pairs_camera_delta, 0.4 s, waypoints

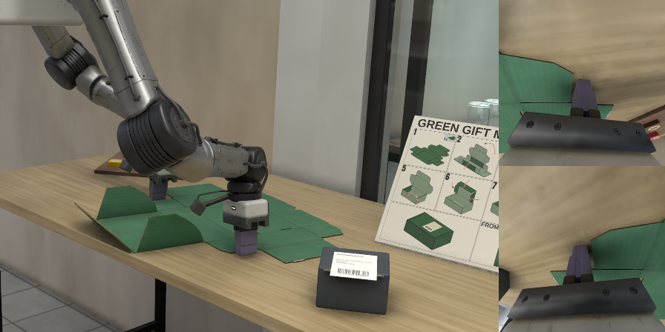R -6 168 1506, 3 99 12, -53 -8 85, 0. L -230 72 1859, -12 93 35, -52 -36 78, 0. Base. Camera 532, 4 -97 -24

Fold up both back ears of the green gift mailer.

R: position x=-6 y=-3 z=+9 rotation rx=+0.1 ry=+0.0 rz=+0.0 grip=+1 | L: position x=+6 y=+2 z=-10 rotation rx=-0.2 ry=+0.1 rz=-0.1 grip=+1 | base forward=+0 left=+0 turn_left=+0.0
